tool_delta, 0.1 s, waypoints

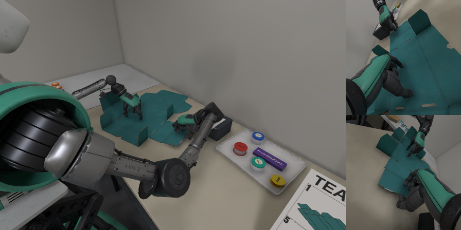R 33 562 645, -14 98 11, -79 -17 58, 15, tips 17 24 108, 18 65 108, 6 43 74, -10 40 66, -22 39 60. L -218 560 795, 2 100 1, -94 2 35, 54, tips 13 4 124, 14 -87 125, 6 -44 70, -10 -40 63, -22 -40 56. Base. Camera 576, -1 57 82, 100 2 0

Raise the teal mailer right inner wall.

R500521483499501500485t501512494i500500500m500500501r500500501l501500500 L502502518499502500486t502492501i501498500m500500501r500500500l500500501 B500500500
